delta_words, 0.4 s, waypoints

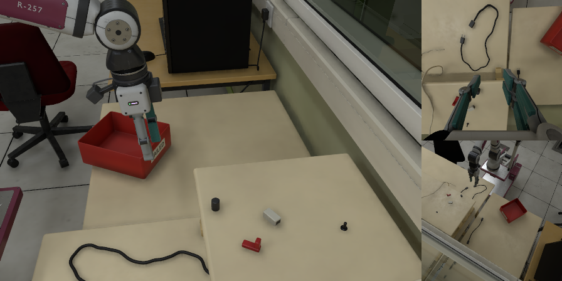R -129 469 614, 10 100 1, -10 0 100, 46. Camera 839, 0 60 80, 100 1 0

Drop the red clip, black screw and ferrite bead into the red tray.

R right 138 down 75 near 49 cw 1 tipright 4
